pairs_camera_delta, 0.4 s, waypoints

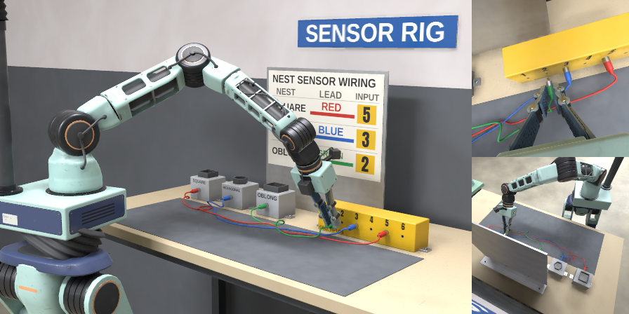R 253 167 1724, 36 79 50, 72 10 -69, 13. Base. Camera 517, 0 -98 -17

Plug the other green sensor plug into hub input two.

position x=+5 y=-2 z=+4 rotation rx=-0.5 ry=-0.6 rz=+0.6 grip=-13
